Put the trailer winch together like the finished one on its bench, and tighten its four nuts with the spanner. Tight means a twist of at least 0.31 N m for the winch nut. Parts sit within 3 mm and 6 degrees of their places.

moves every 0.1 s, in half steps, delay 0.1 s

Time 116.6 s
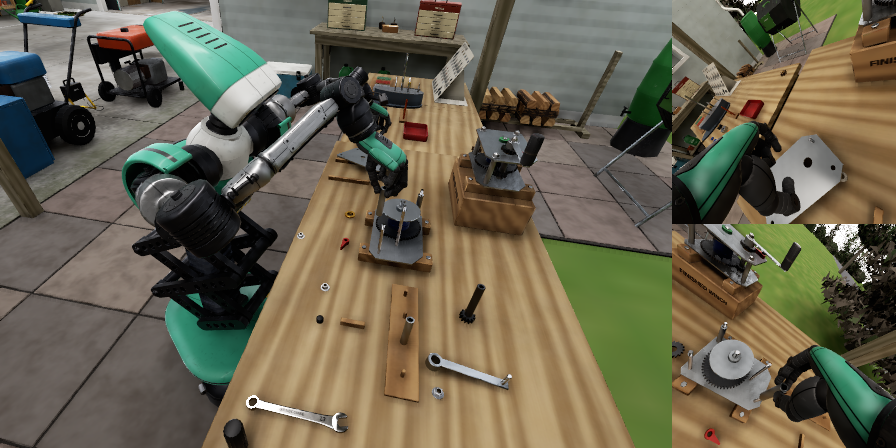C538 R526600406500600500598500480007t516537623i524559625m506558625r490542556l478542551e448584353 L536622516499600499423499436025t517481606i516425607m506456575r490460566l478461560e479601572

R514496580
R520498579
R522498577
R520498577
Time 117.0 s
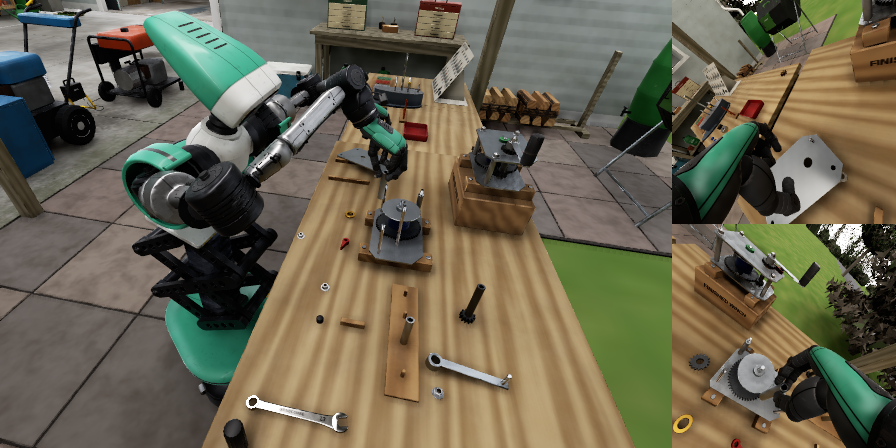C538 R529600423499600500598501481007t516537623i524559625m506558625r490542556l478542551e456581364 L536622517499600499423499436025t517481606i516425607m506456575r490460566l478461560e479601572

R521498575
R519500573
R517502560
R512506545
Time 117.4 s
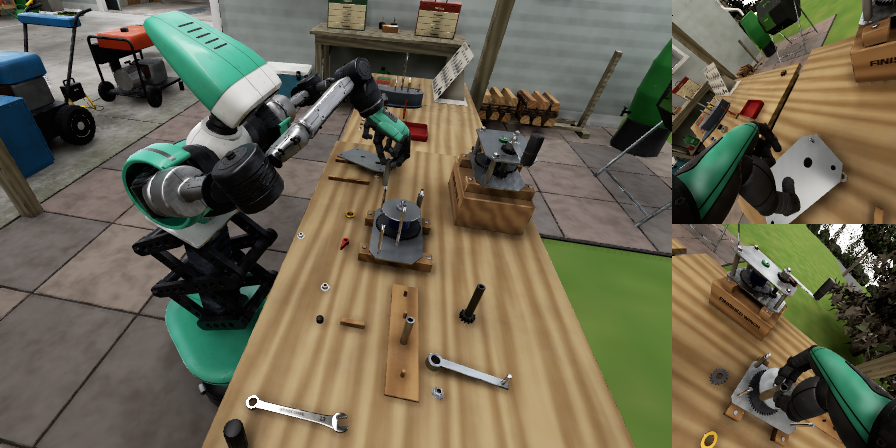C538 R533600436499600500598501481007t516537623i524559625m506558625r490542556l478542551e461579373 L536622517499600499423499436025t517481606i516425607m506456575r490460566l478461560e479601572

R507508526
R502512511
hold
hold
